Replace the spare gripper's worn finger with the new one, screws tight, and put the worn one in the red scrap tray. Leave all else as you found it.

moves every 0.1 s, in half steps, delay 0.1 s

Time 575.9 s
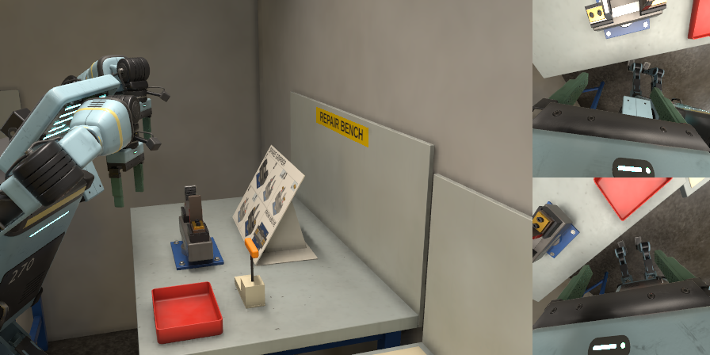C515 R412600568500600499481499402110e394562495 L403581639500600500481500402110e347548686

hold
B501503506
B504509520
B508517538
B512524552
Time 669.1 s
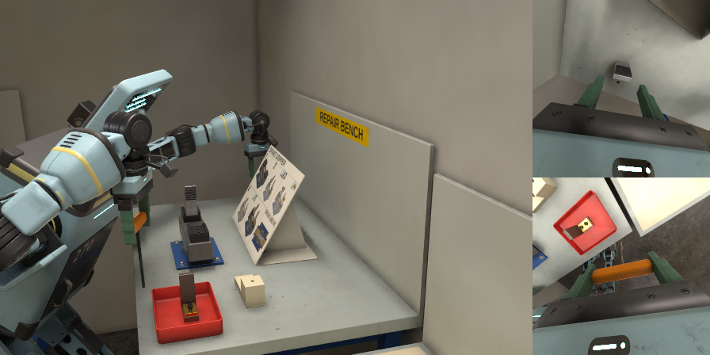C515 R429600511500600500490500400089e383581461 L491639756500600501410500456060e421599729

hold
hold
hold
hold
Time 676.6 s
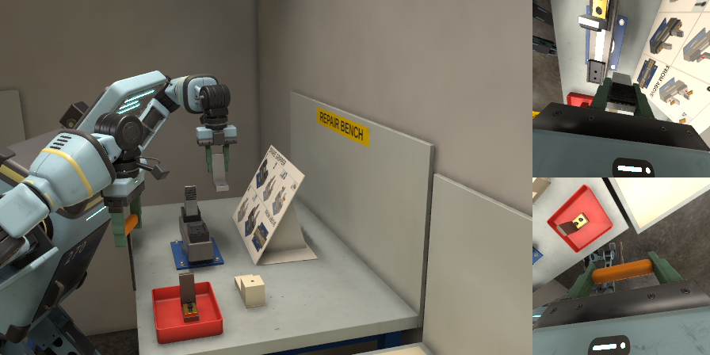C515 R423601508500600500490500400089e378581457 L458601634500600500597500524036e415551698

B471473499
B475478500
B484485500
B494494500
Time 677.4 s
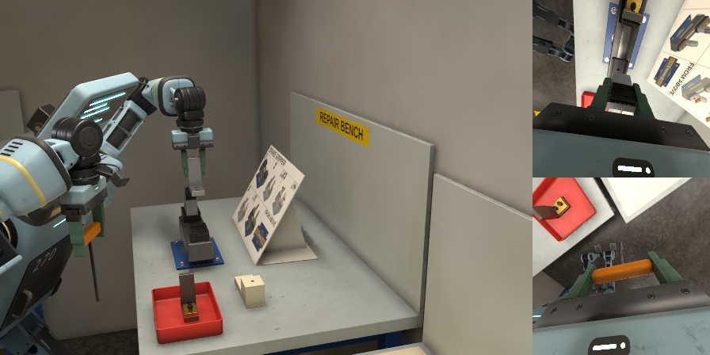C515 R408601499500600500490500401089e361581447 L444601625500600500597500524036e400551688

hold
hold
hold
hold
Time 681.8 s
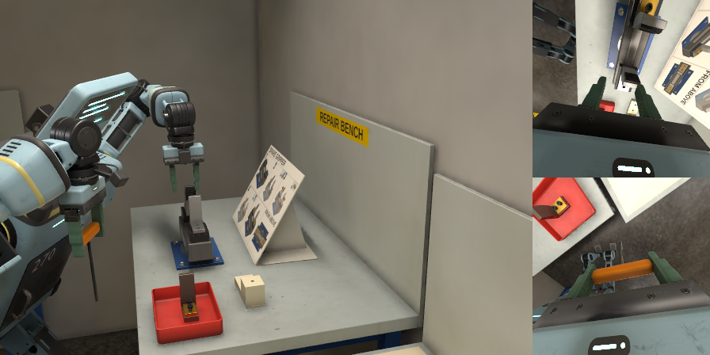C515 R408601498500600500490500401089e361581447 L437612625501600500597499524052e399554692

L440474503499500503500
L453480504
L470488503
L487496501
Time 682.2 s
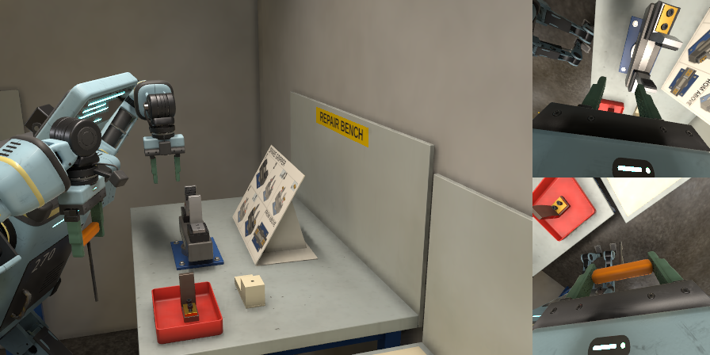C515 R408601498500600500490500401089e361581447 L423605626500600500597500524052e391552696

hold
hold
L500500500
hold
L499498503500498500500
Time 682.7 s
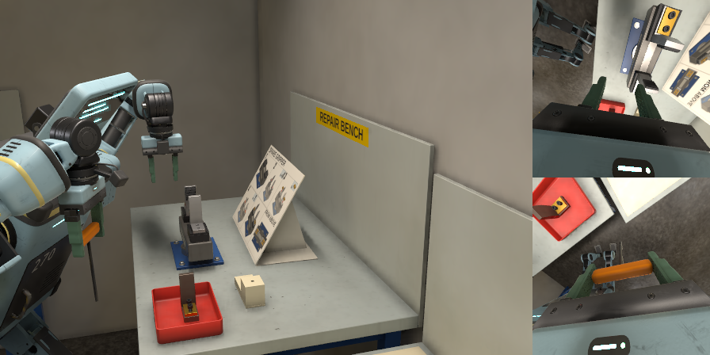C515 R408601498500600500490500401089e361581447 L422605626500600500597500524052e390552696

L501498508499496498500
L501496513499494498500
L500496515497494499500
L502494519497492499500e482504515
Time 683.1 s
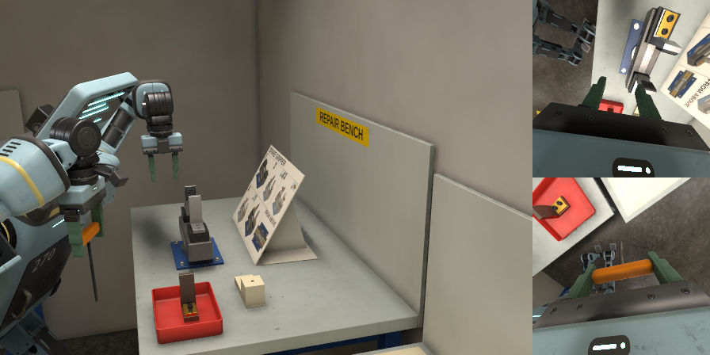C515 R408601498500600500490500401089e361581447 L422604627501600499596500527052e389553697

L502492523497490497500e477504517
L501492526497488497500e474508521
L500494529497488497500e473512523
L499492531495486498500e472514526
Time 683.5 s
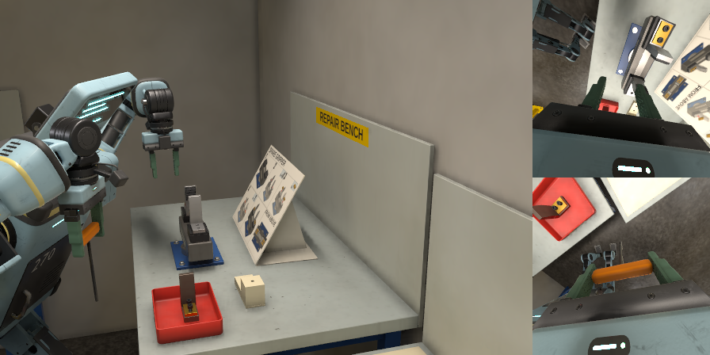C515 R408601498500600500490500401089e361581447 L422603632502600497594499534052e385554702

L498492534493486499500e469518527
L496494535493486499500e469522529
L496494535493484499500e469524529
L494496536490484498500e468528530
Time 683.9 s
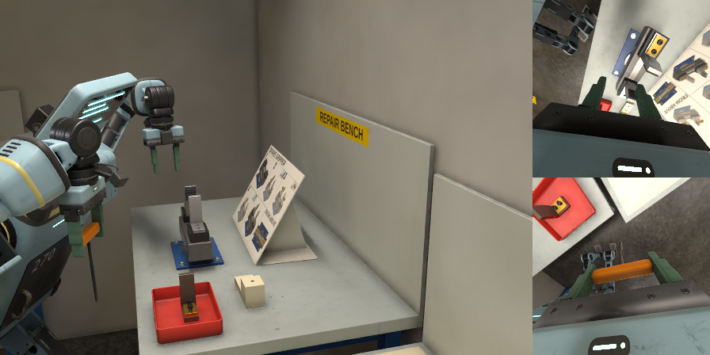C515 R408601498500600500490500401089e361581447 L422601639504600492590500543052e378558707

L493498534488486499500e468534532
L491500533487486501500e470538531
L491502533487486501500e474542529
L491506528487488501500e477546530
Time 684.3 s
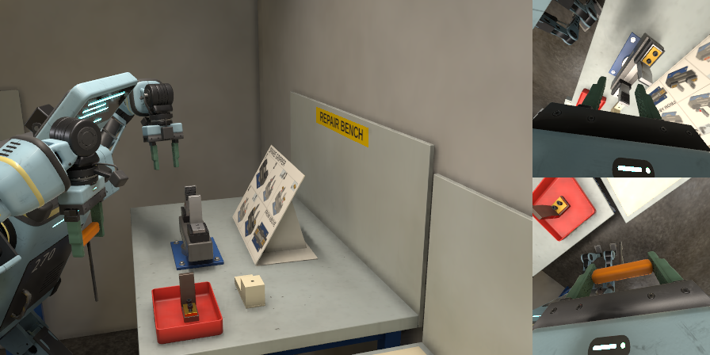C515 R408601498500600500490500401089e361581447 L420601647506599484584504553052e371566714

L491508524486490502500e480548529
L491508519486492502500e486550526
L490510516486494502500e491554524
L490514511485494505500e497556521
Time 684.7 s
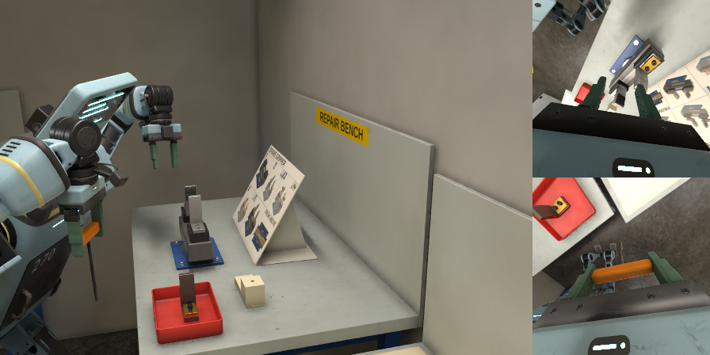C515 R408600498500600500490500401089e361581447 L419602652506597475580510559052e367577721

L492514506485496505500e504556518
L494514501486500504500e509554516
L493514494486504504500
L493514490487506506500e525550506
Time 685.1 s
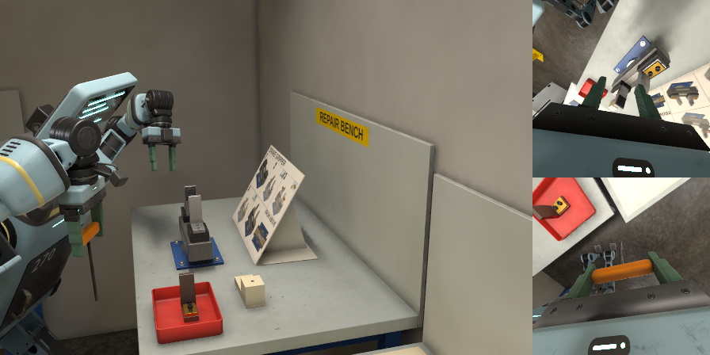C515 R408600498500600500490500401089e361581447 L417605654505593463578520559052e368589725

L493512485489506505500e530550504
L494512481491508504500e533542500
L492510477493510503500e541540499
L492508473495512502500
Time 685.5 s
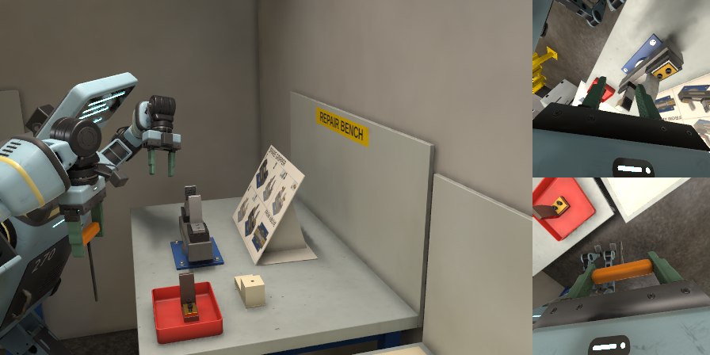C515 R408600498500600500490500401089e361581447 L415608650500589455580528553052e374600726

L493508470496514502500e550528488
Re500502500 L493506470499516503500e552520485
L492504468503516501500e553514482
Re500500500 L491500467504516500500e554502480
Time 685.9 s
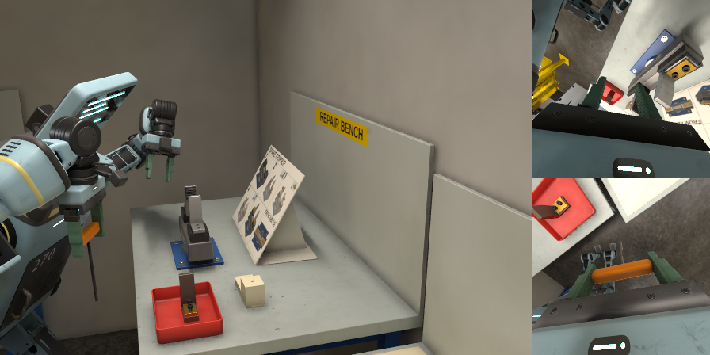C515 R408600498500600500490500401089e361581447 L414610645493588453584530544052e384606724

L492502468506516499500e553496480
Re500502500 L489500472508514499500e547492478
L490500474510514498500e546486477
Re496496500 L488500475512514497500e542478476
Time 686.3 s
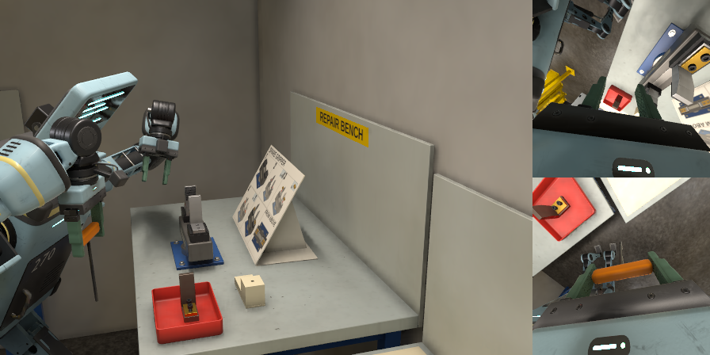C515 R408600498500600500490500401089e361581447 L412610638489590458589528536052e395605719

L489500476514512496500e536474477
L491500480515512495500e535470475
L492498482515510493500e529466476
L491498484515508493500e526466475
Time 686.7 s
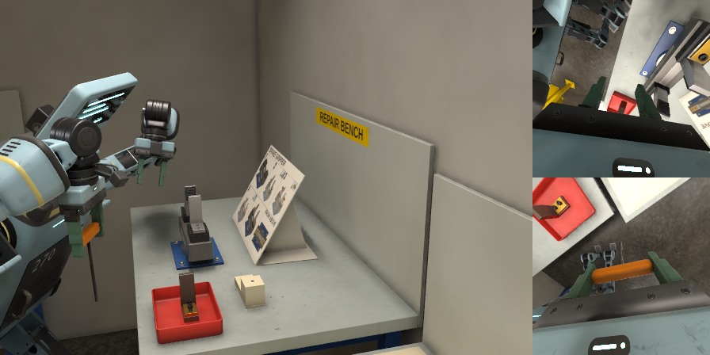C515 R408600498500600500490500401089e361580447 L410610633488594469593522529052e404600714

L492500486515508493500e522466477
L493500490515508493500e517466479
L494500492515506493500e515468480
L495498494515504493500e512466479
